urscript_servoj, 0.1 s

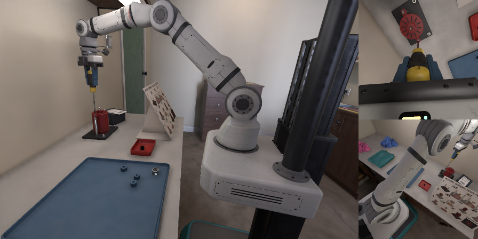R joints 7 44 58 1 79 95, 731 -79 1059, 1 1 -100, -98 21 0, 31. Torso joints 484. Base. Camera 156 613 1164, 19 -93 -31, -97 -22 6
servoj([0.1215, 0.7630, 1.0037, 0.0137, 1.3707, 1.6602])
rq_move(182)
set_torso([0.484])
set_base([0.000, 0.000, 0.0000])

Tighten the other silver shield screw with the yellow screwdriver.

servoj([0.1285, 0.7582, 1.0076, 0.0142, 1.3734, 1.5329])
rq_move(204)
